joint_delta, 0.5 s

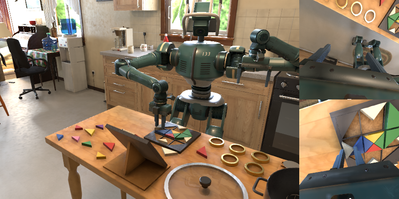R joints 85 28 -98 102 -96 81 -94, 426 -74 45, 0 0 -100, 18 98 0, 28. L joints 114 84 -75 134 -59 115 -122, 255 318 282, 0 0 -100, 0 -100 0, 110. Torso joints 353. Base. Camera 1368 364 590, -82 -44 -36, -46 89 -1

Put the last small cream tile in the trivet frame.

R491497494495490492500497 B500500500
